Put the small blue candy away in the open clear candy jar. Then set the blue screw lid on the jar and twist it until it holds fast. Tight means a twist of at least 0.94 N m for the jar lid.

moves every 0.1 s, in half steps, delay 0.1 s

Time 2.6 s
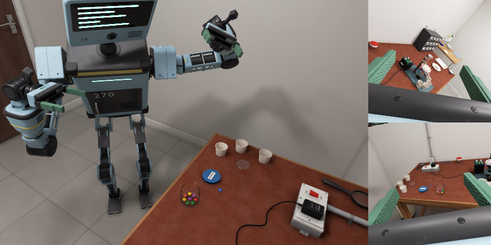C534 R414600427597507476476495403110e353672454 L537556446507507400408461491110e562600554

hold
R511508497 L512508500500500504500
R527520491501502503500 L531518500500498512500
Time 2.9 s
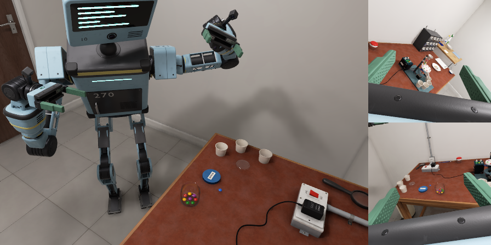C534 R415601427597507476477495403110e353672455 L538557446506507400409460491110e563602554

R547534485504502505500 L554538496502496520500
R563548483503504507500 L571560493503496525500
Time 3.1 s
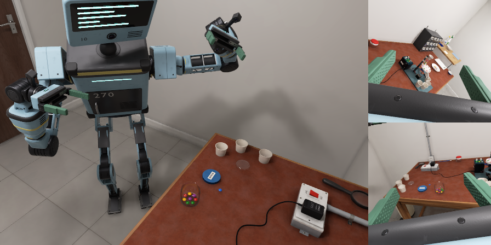C534 R419604425597509476476496403110e355673456 L543560446507508401412454490110e563608552

R574558480503504507500 L574580488506496528500
R579560476505504508500 L566588485509494527500
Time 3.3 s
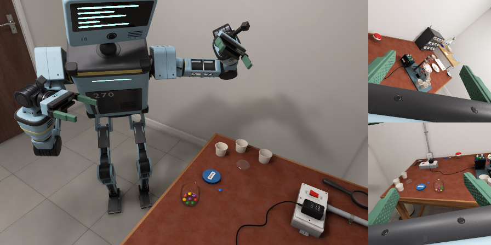C534 R428610423596512474475496403110e358676460 L551569445508510401418445488110e563619550

R580562477505504508500e543518529 L557594481510494525500
R580562477503506507500 L550598477511496524500
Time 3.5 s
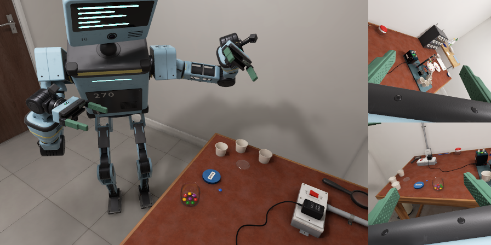C534 R436617421595515473473497404110e363678463 L558579443508515401424437484110e561628549

R582562478505506508500 L541604472513498520500
R579560479505506508500 L532608468515498517500
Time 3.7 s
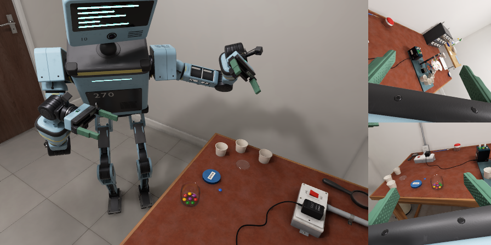C534 R446624419594518471471498404110e367679465 L563590440508520402429432481110e560634548

R578560478505504508500 L520608465516498515500
R578558474505504508500 L511606467518500513500
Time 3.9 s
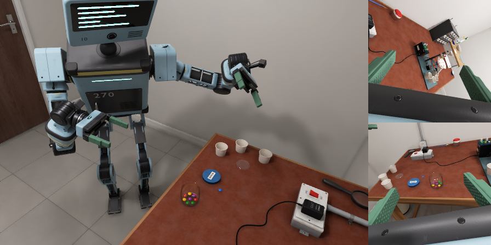C534 R454630416593521470470498405110e371680467 L565602436507526404433429476110e559637549

R577558471503506507500 L501606465520502510500
R575558474503506507500e544498513 L491608461522504507500
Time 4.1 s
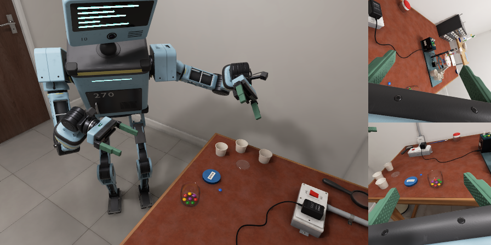C534 R463637413592524469468499405110e375680468 L565614432505533406436429471110e558637549

R572556477505506508500e545496512 L482602461522504502500e505492484
R570554478505504508500e542492508 L475598458524506499460e506492471
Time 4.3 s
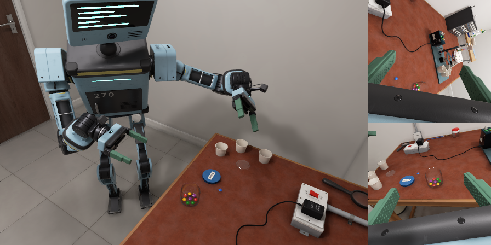C534 R471643411591527468466499406110e380679470 L564626428503541409436431466110e559637547

R561548482504504505500 L467598455524508496460e502500459
R546538487502504504500e517492499 L462600455527510491460e495516445
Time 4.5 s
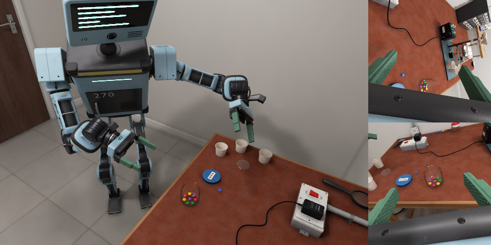C534 R478648409590530467465500406110e384678470 L560636423501550413435435462091e559636543

R526522493e503494492 L456596458530512486460e487530430
R509508496e499498494 L453588458531512481460
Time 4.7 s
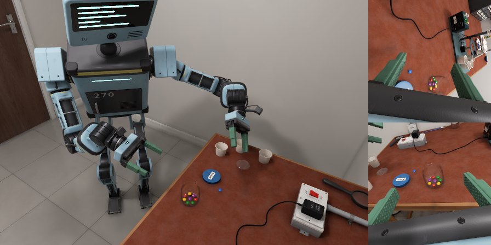C534 R481651409589531466465500406110e385678470 L557645419500557418431440459070e559638539

L454584461533512474473
L454580464536514466500
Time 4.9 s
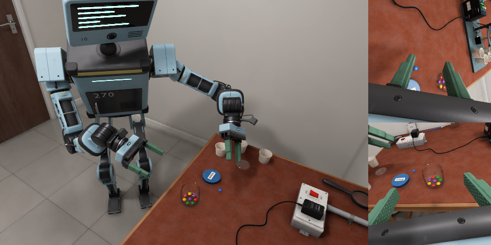C534 R482652408589531466464500407110e384677469 L551657413502569427423455455035e556643527

L463568469536514461500
L473554478534510458500
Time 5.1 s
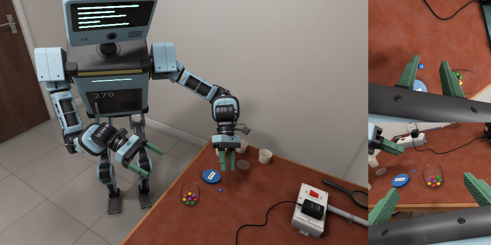C534 R482651408589531466464500407110e384677469 L546664410509577437415473455036e553645517

L485536486526508462500
L492522490518506471500
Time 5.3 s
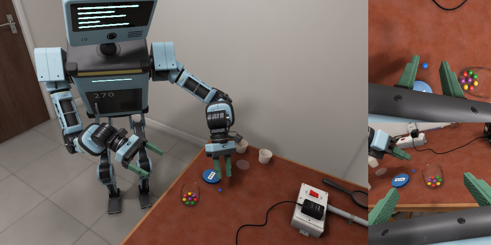C534 R481651408589531466464500407110e384677469 L545669408519581445411491455036e551645511

L498510496511502483500
L500504500504500493500
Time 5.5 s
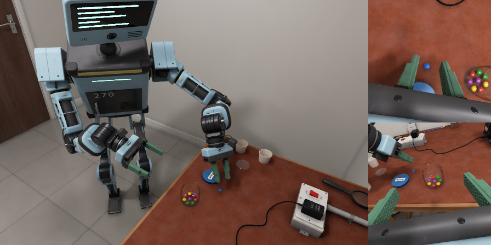C534 R481651408589531466464500407110e384677469 L544670408524582449410499456036e550645508

hold
L500500500
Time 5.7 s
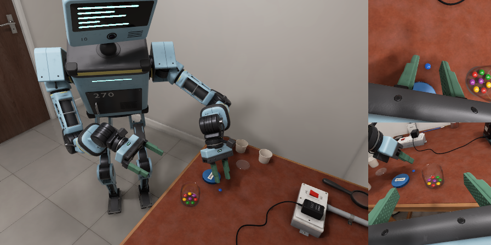C534 R481651408589531466464500407110e384677469 L544670408525582449410500456036e549645508

hold
L498512499
L499530497
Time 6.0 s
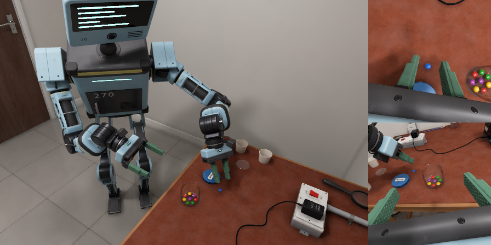C534 R481651408589531466464500407110e384677469 L544670408525582449410500456036e549645508

L498546496
L496552495
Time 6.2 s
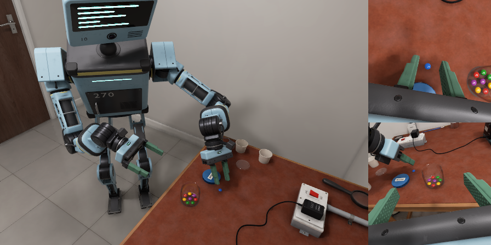C534 R481651408589531466464500407110e384677469 L544674407525582449410500456036e549647508

L496544495
L498532496
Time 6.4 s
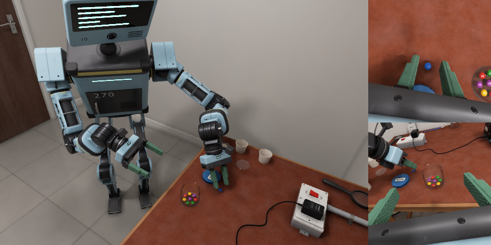C534 R481651408589531466464500407110e384677469 L544680407525583449410500456036e548649509

L499518497
hold
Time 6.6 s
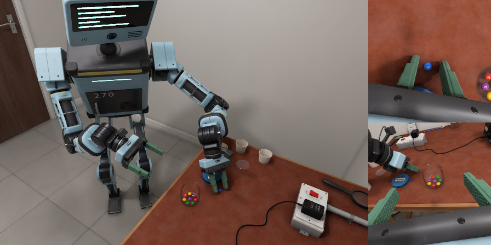C534 R481651408589531466464500407110e384677469 L544683406525582449410500456036e547649509

hold
L500504500500500500474
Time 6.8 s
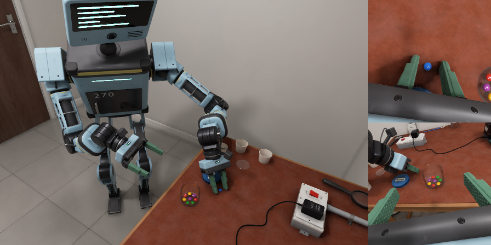C534 R481651408589531466464500407110e384677469 L544683406525582449410500456036e547649509

hold
hold
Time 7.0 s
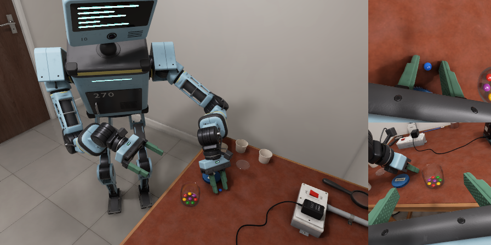C534 R481651408589531466464500407110e384677469 L544683406525582449410500456028e547649509

hold
hold
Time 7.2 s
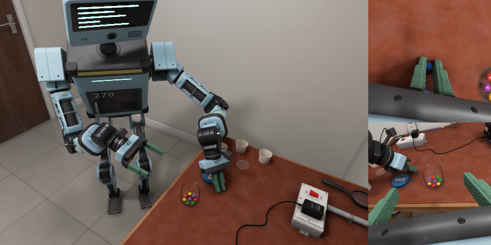C534 R481651408589531466464500407110e384677469 L544683406525582449410500456012e547649509

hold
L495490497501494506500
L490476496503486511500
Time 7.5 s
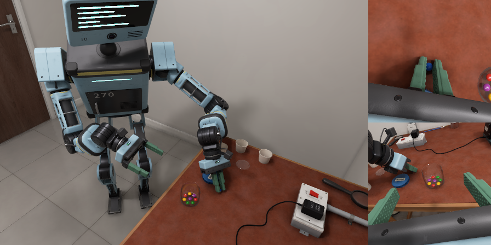C534 R481651408589531466464500407110e384677469 L544683406525582449410500456012e547649509

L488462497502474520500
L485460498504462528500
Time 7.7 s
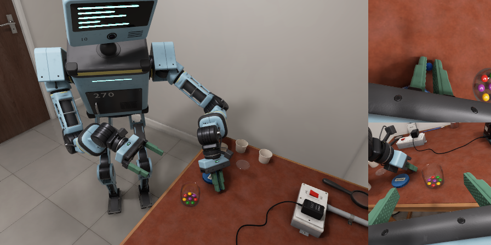C534 R481651408589531466464500407110e384677469 L542680406524584451414495449012e546649506

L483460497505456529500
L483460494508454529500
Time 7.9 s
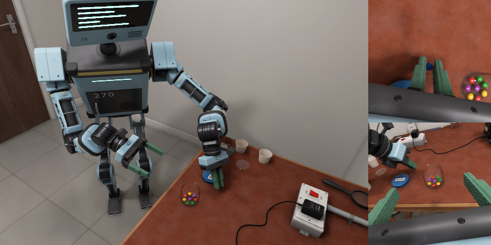C534 R481651408589531466464500407110e384677469 L541675405521587456424486437013e544648501

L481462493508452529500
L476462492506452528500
